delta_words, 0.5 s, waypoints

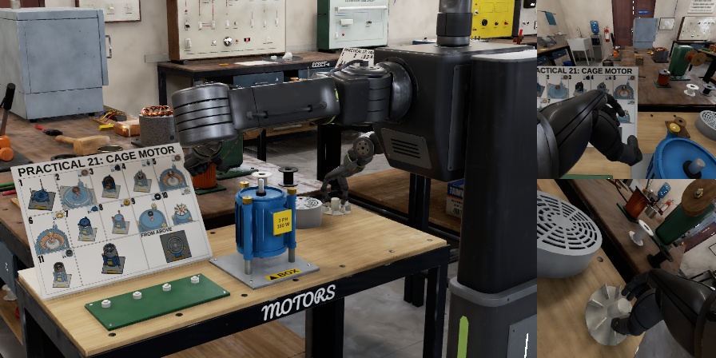R 194 618 1972, 0 100 0, -81 0 58, 38, tips 12 14 104, 20 64 105, 5 64 105, -8 34 56, -18 33 50. L -126 406 1522, 37 76 53, 81 0 -58, 22, tips 14 -15 91, 13 -64 91, 5 -37 62, -9 -33 55, -18 -33 50. Base. Camera 1412, 0 27 96, 100 1 0

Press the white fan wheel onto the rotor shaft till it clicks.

R right 0 close 16t500508500i500492500m500490500r500500500l500500499 L right 0 close 1t500500500i500500500m500500499r500500500l501500499 B500500500
